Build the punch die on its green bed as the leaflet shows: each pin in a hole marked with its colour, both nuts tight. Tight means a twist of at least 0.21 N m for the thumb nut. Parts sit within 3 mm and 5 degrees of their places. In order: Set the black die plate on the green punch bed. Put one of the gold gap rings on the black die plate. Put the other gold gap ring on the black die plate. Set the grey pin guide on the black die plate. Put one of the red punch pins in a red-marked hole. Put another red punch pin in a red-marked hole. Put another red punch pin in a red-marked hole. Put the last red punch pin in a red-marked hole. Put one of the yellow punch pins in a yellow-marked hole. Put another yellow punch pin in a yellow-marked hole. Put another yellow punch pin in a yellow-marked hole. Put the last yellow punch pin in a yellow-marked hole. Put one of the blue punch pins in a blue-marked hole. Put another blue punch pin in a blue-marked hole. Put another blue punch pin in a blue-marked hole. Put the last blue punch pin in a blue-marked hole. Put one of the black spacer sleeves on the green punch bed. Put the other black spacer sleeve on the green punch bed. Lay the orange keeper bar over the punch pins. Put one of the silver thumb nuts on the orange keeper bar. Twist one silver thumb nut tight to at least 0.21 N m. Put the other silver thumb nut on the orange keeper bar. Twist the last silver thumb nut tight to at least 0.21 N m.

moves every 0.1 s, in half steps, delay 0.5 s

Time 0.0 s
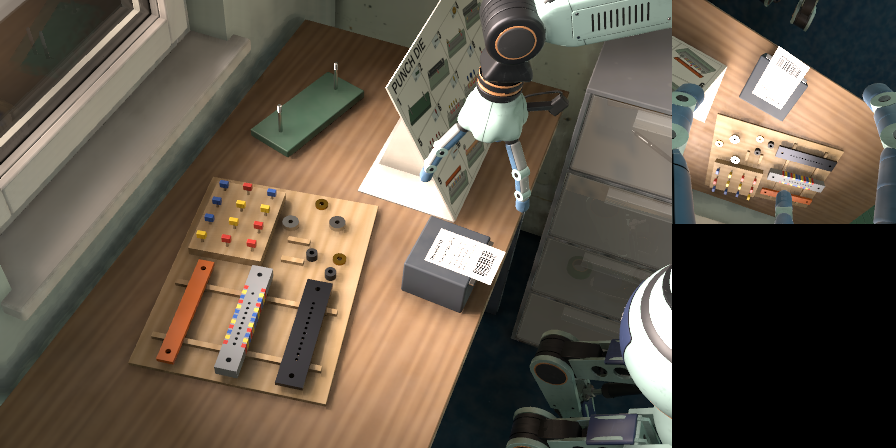C548 R557710472499600500462500408142t500418647i571541647m429541647e643634473

hold
R500496500
R500486500e502488499
R500474500e501474497
R500464500e501464497
R498456501e501462497
R498448501e502460499
R500454500e502460499
R500458500e502460499
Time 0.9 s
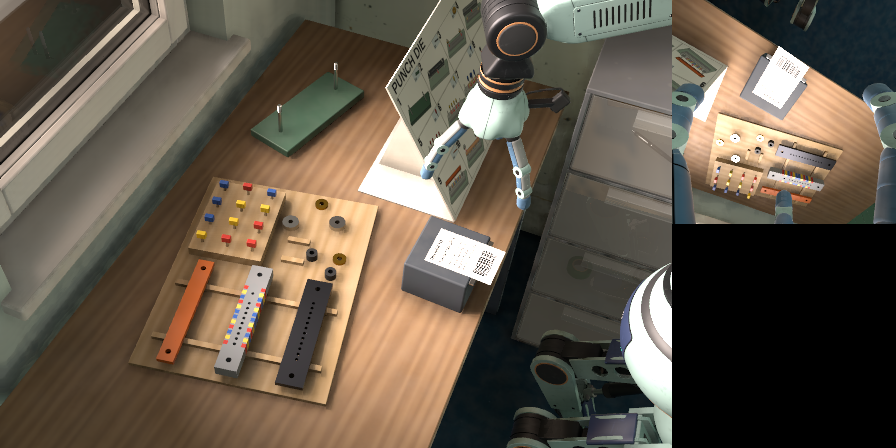C548 R557708472499600500462500408142t500418647i571541647m429541647e643633473

R500460500e500460500
R498458501e500460500
R498460501e500460500
R500458500e502458499
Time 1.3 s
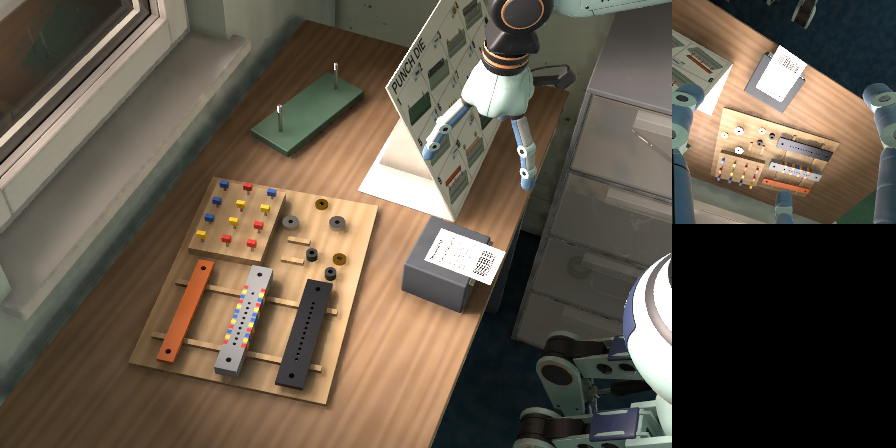C548 R557698472499600500462500408142t500418647i571541647m429541647e643625472

R500460500e502456499
R498458501501500502500e502454499
R498456501e502454499
R500458500e499454498
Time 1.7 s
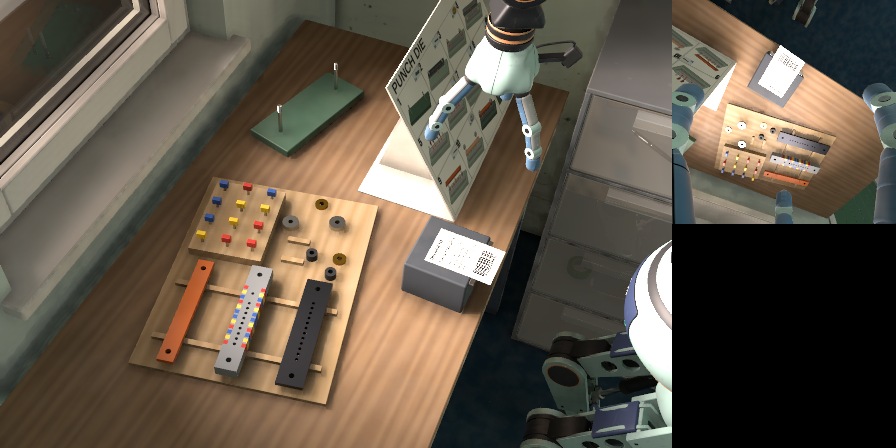C548 R557689472499600500462500408142t500418647i571541647m429541647e643617472

R500460500e497454499
R498462501e497454499
R500466500e496454497
R502474499e496456497
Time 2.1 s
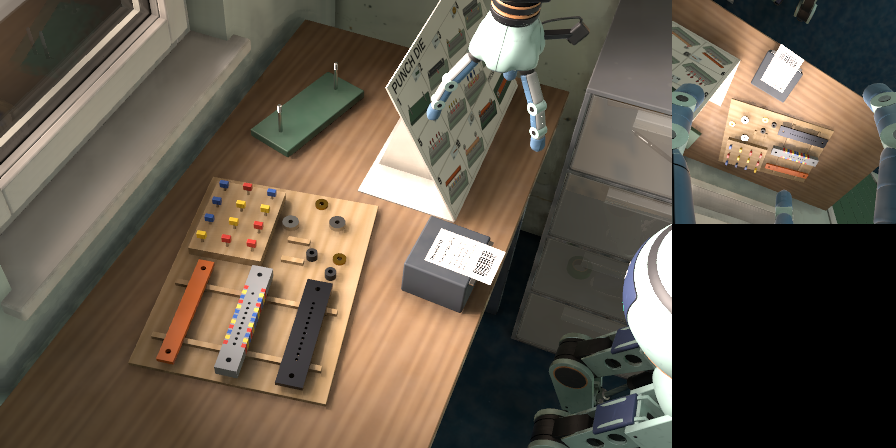C548 R557680473498600501462500408142t500418647i571541647m429541647e644607472

R502488499499500498500e496470497
hold
hold
R507496496
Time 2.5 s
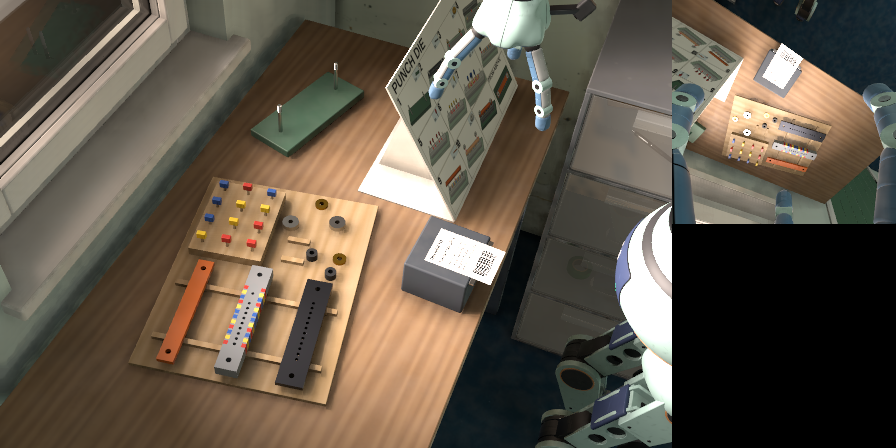C548 R557671473498600501462500408142t500418647i571541647m429541647e643597471

hold
hold
hold
hold
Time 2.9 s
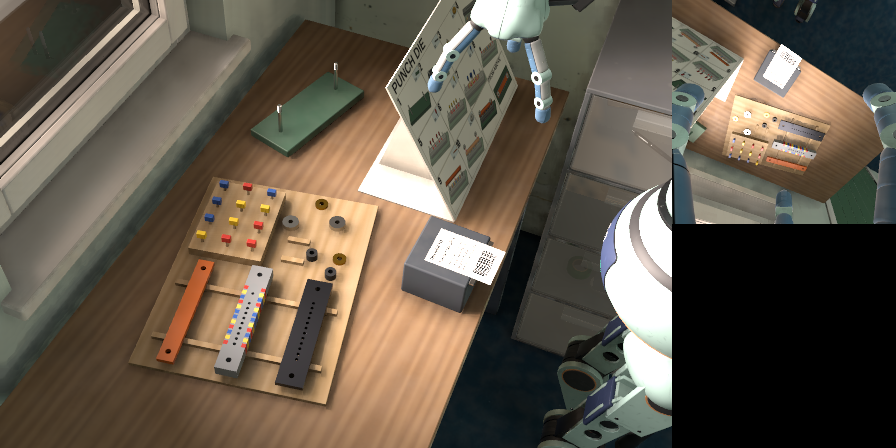C548 R556669473500600500462500408142t500418647i571541647m429541647e643591471

hold
hold
hold
hold
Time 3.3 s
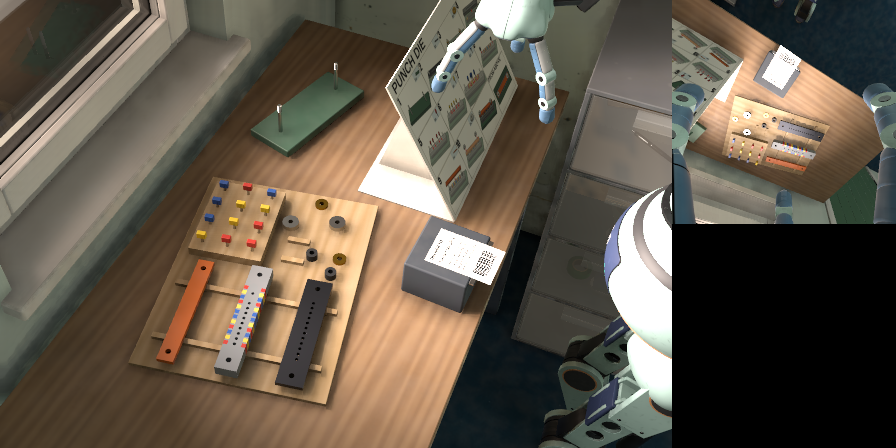C548 R557669472499600500462500408142t500418647i571541647m429541647e643591471

hold
hold
hold
B503501500
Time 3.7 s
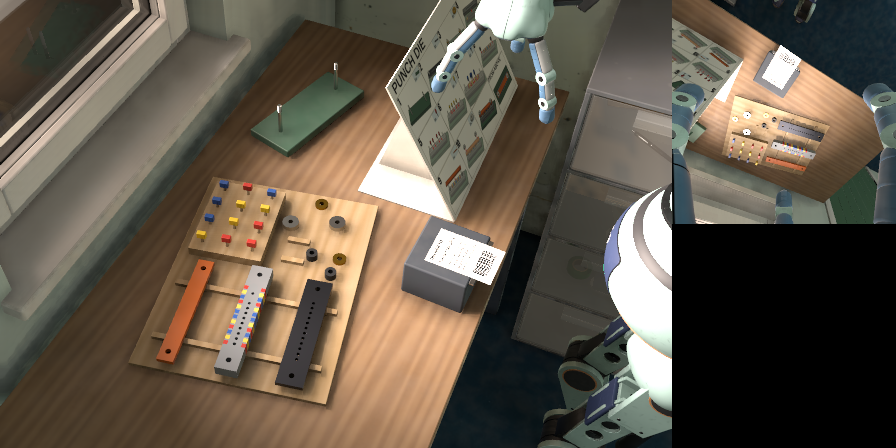C548 R557669472499600500462500408142t500418647i571541647m429541647e643591471

B513504500
B528509500
B541513500
B548516500
B546515500
B536512500
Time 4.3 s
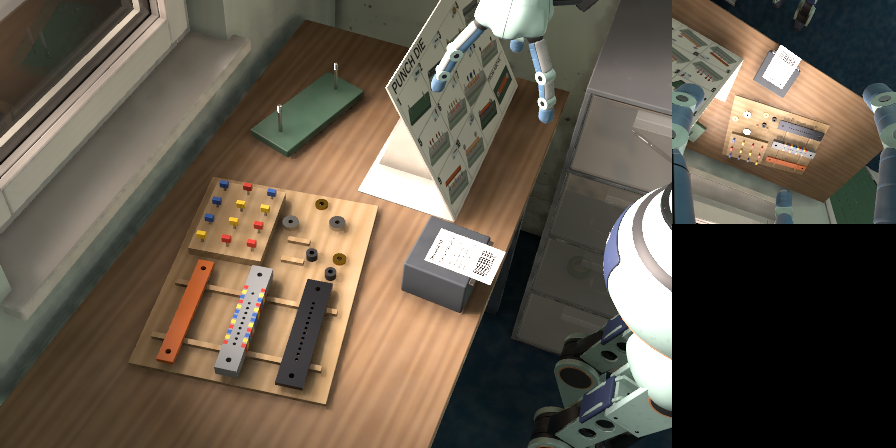C548 R557669472499600500462500408142t500418647i571541647m429541647e643591471

B521507500
hold
hold
hold
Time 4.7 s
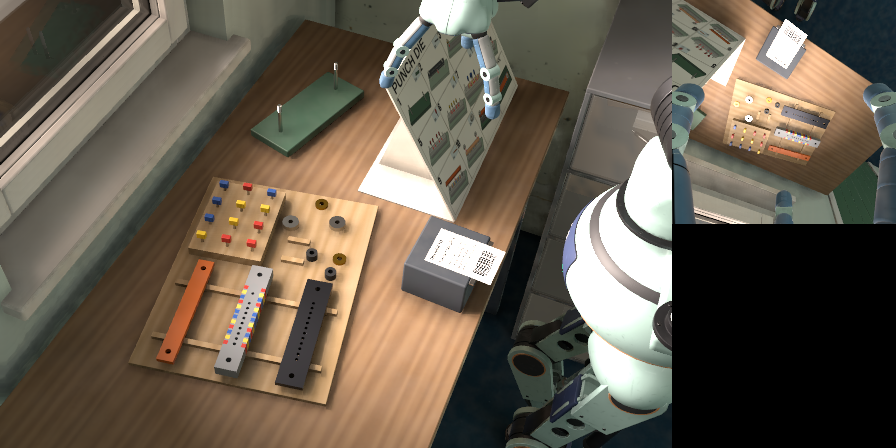C548 R537669474499600500462500408142t500418647i571541647m429541647e627591472

hold
hold
hold
hold
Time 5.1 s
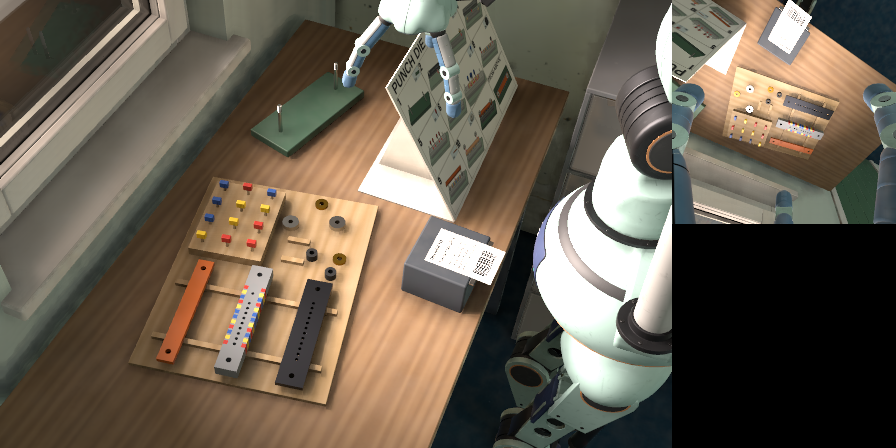C548 R529669474499600500462500408142t500418647i571541647m429541647e615591473

hold
R488518491500506500500t500511500i491495500m509495500
R473542480500514500500t500512500i490494500m510494500
R461564473500522500500t500511500i491495500m509495500
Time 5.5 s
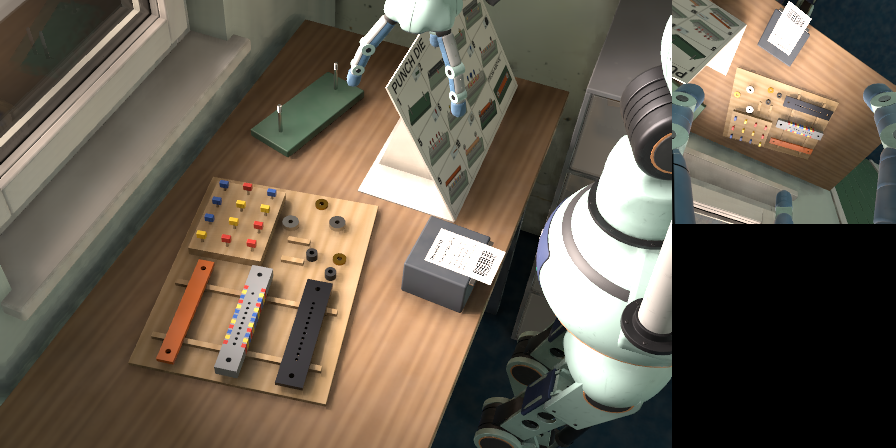C548 R530669474499600500462500408142t500418647i571541647m429541647e616591473

R455580467500530500500t500507499i491495499m509495499
R450590461500536500500t500506500i491495500m509495500
R447596460499542503500t500505500i491495500m509495500
R445600461499546503500t500506500i490494500m510494500
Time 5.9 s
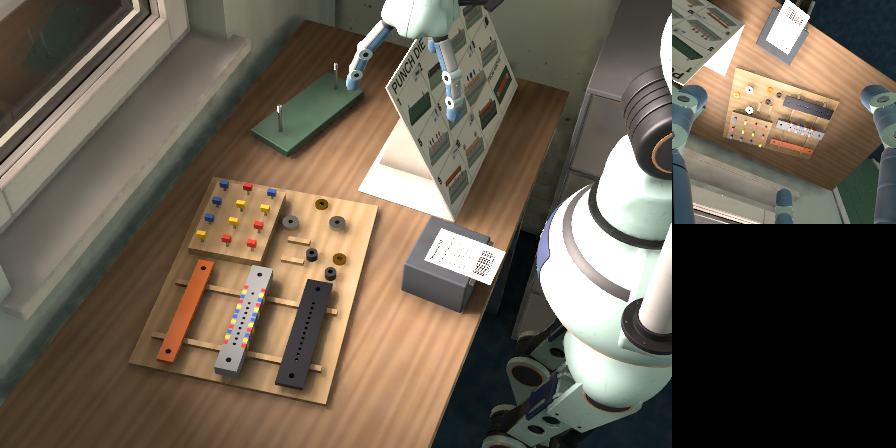C548 R528671473499600500459500409136t500424647i566538647m434538647e614591473

R448602462498550501500t500507500i490494500m510494500
R450604461500552500500t500508500i490494500m510494500
R451604463501552502500t500508500i496498500m504498500
R451604465499552503500t500508500i496498500m504498500
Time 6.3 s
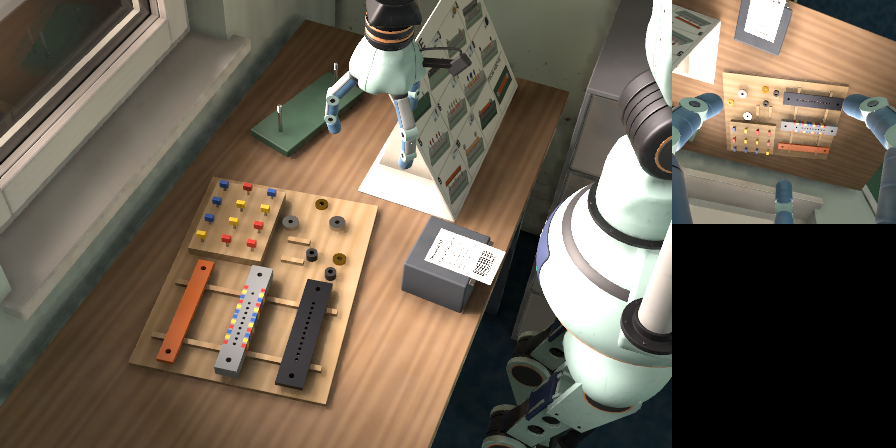C548 R518689466500600501439500421111t500435647i554531647m446531647e600593472

R454606466499552503500t500508500
R455608467499552503500t500499500i494496499m506496499
R459606470499548503500t500512498i480488495m520488495
R462608473499546503500t500504499i495497499m505497499
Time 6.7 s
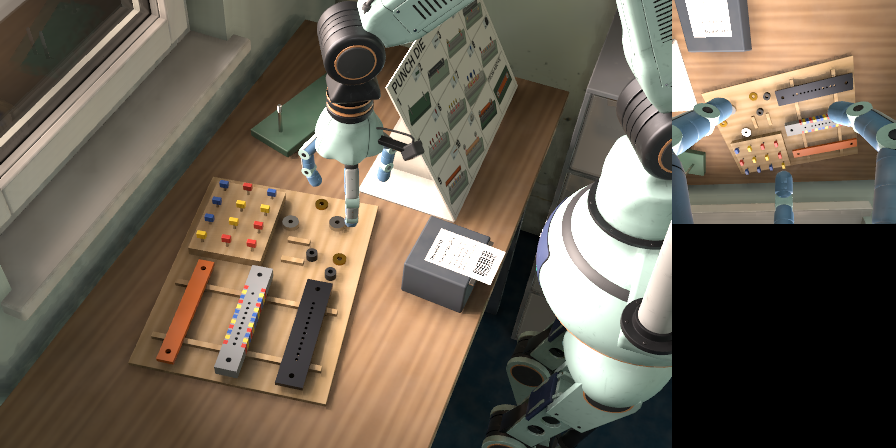C548 R507711457501600501414501448088t500443647i543525647m457525647e580599469

R467610477501542502500t500503500i505503501m495503501
R474600482501534502500t500497501
R483586486499528503500
R492566493499520503500
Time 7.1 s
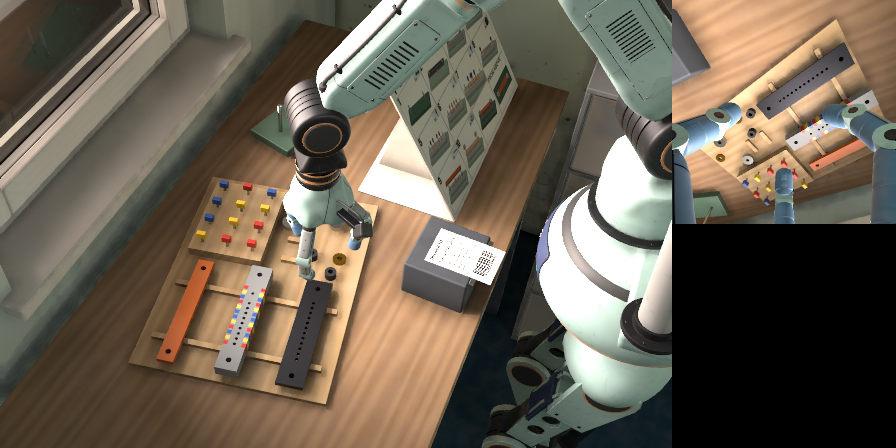C548 R497733450501600500401501484077t500449647i539522646m461522646e561610464

R496548497499512503500
R497526499
R498508501500502500500
hold
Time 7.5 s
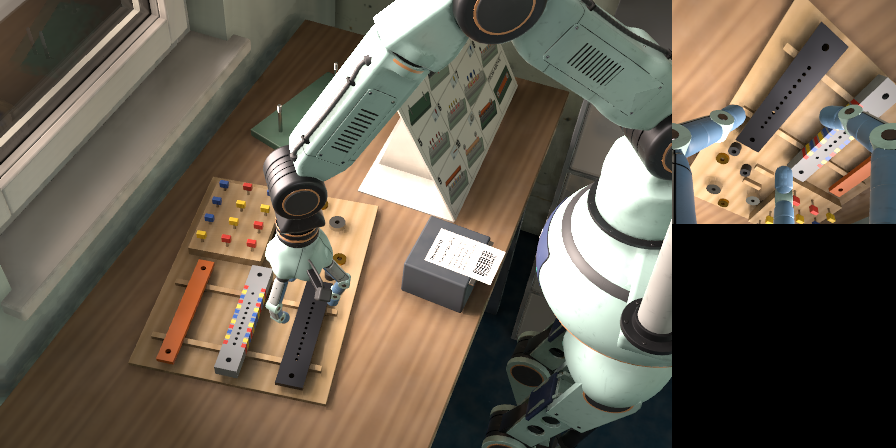C548 R491756445501600501401501512075t500453647i539522647m461522647e546625459

hold
hold
hold
R502500499
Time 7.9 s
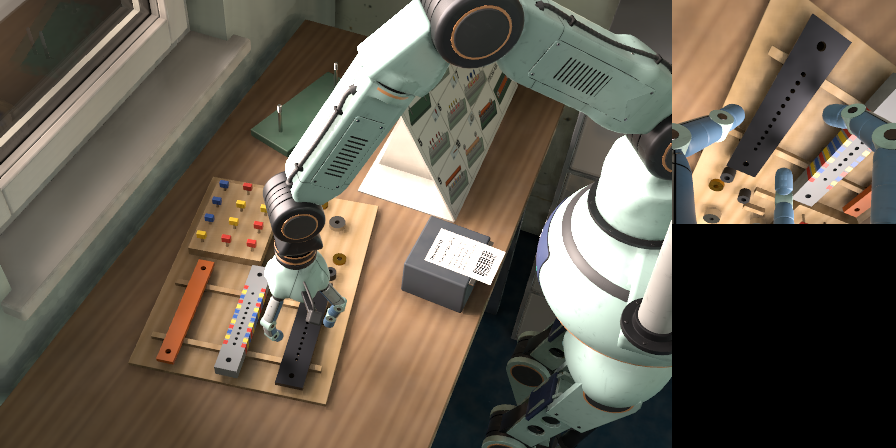C548 R490765444500600500402500520077t500453647i540523647m460523647e541633457

R502502499
hold
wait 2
R499516503498502501500t500503500i497498500m503498500
R498532505t500508499i491495499m509495499
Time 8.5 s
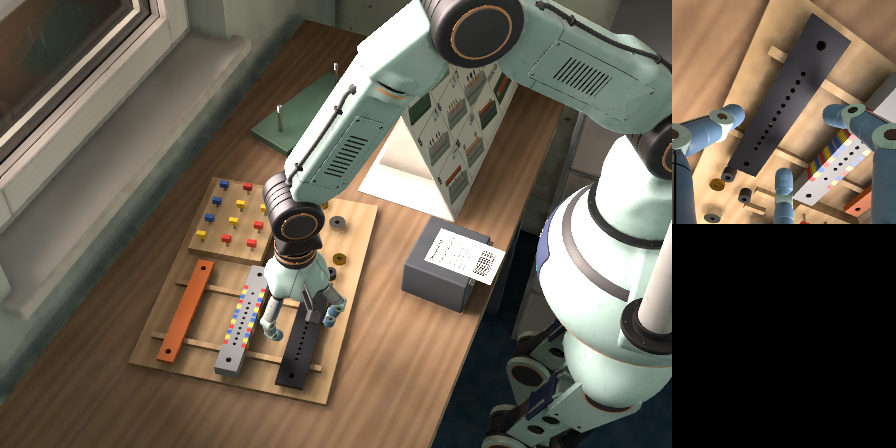C548 R490764445500600500402500520077t500453647i540523647m460523647e541633457

R498536505500502500500t500503499i496498499m504498499
R498532501t500499500i501501500m499501500
R500530500
R500526500
R500520500i502501500m498501500
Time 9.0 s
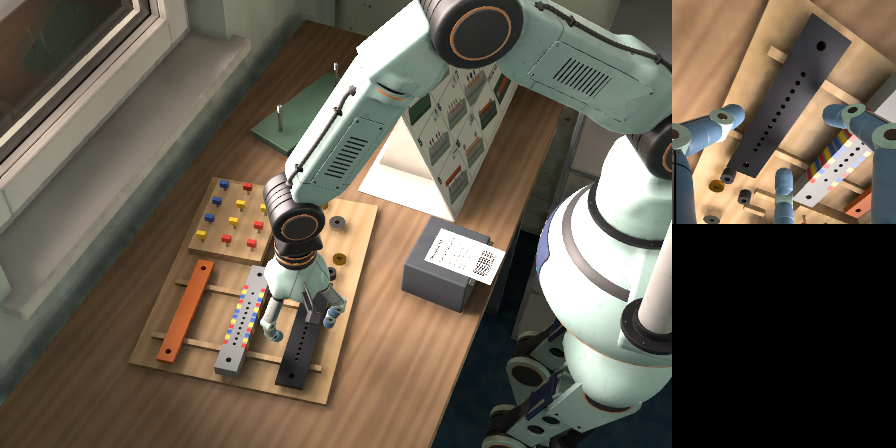C548 R490766445500600500402500521076t500453647i540523647m460523647e540634457

R500514500
R500508500
hold
R501502502
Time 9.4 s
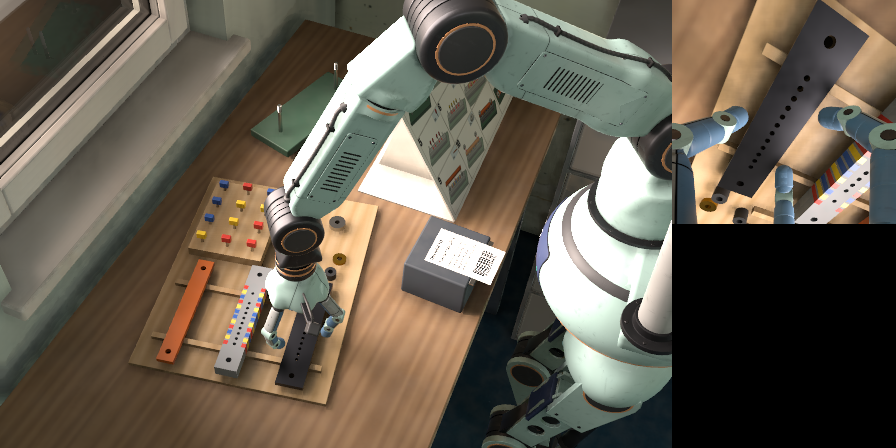C548 R490773445500600500402500522071t500456646i537522646m463521646e537639457

hold
Rt500505500i496498500m504498500
hold
Rt500505500
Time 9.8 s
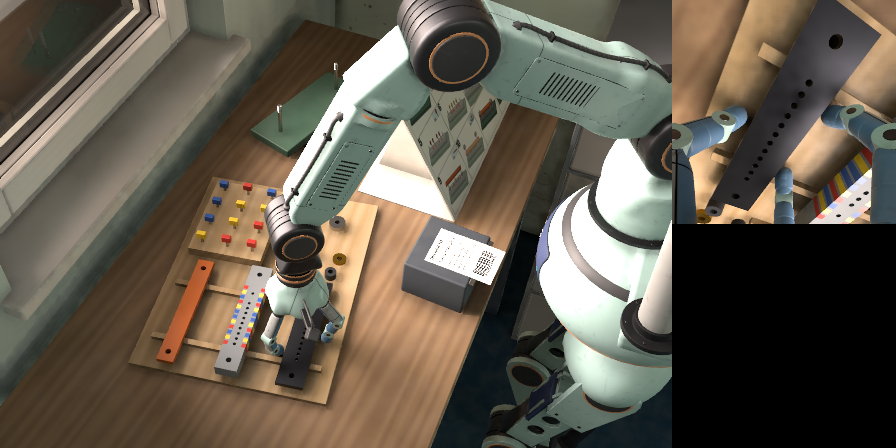C548 R490776445499600500402500522073t500455647i539522646m461522646e536641457

Rt500505500i496498500m504498500
Rt500505500i496498500m504498500
Rt500499500i496498500m504498500
Rt500499500i496498500m504497500
Ri496498500m504497500
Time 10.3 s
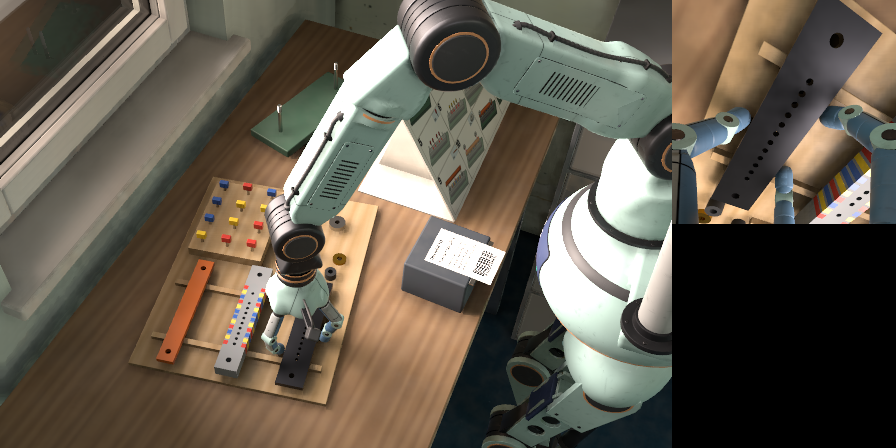C548 R490776445499600500402499522068t500459647i537521646m463521646e536641457

Ri496498500
Ri501500500m504498500
Ri501500500m504497500
hold
Rt500501500m500499500
